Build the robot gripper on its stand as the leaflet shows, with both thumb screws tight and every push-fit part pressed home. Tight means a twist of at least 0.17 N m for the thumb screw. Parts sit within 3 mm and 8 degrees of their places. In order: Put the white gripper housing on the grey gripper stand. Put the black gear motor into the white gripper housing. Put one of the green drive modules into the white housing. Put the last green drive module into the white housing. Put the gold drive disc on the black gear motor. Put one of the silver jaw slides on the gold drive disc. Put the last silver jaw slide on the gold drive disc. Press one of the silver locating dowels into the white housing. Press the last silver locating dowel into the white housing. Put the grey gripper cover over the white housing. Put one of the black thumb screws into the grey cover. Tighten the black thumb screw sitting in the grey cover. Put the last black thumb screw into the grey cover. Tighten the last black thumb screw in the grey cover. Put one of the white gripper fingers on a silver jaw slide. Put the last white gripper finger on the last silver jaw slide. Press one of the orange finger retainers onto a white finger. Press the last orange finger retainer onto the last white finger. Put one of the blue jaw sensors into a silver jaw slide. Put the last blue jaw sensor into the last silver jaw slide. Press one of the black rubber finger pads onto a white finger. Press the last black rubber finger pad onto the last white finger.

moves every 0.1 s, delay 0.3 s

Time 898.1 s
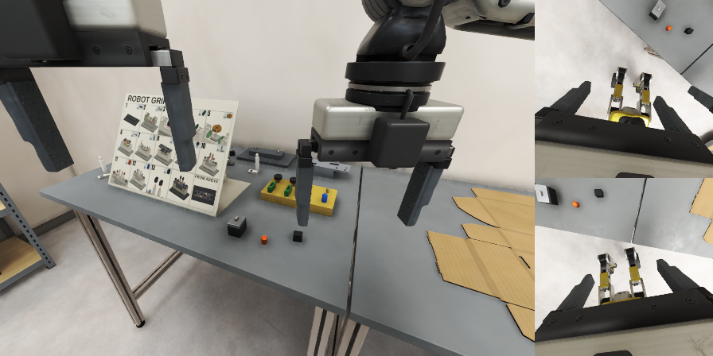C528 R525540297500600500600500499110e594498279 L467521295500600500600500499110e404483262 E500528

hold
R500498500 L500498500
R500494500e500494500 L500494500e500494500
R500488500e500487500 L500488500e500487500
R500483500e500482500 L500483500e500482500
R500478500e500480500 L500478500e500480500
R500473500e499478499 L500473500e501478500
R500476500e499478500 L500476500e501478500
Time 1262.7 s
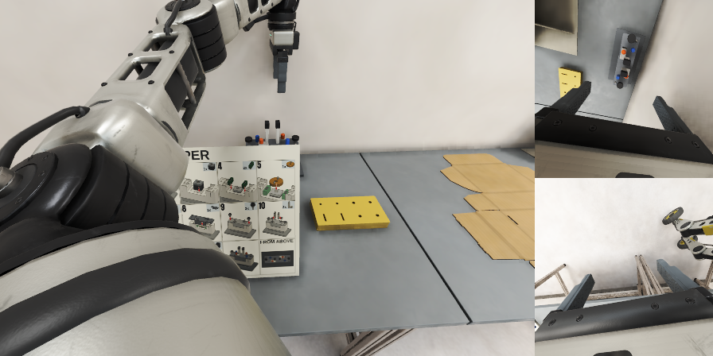C542 R647569207500600500401500485110e601523152 L510549405500600500495500600110e473513346 E552541

done
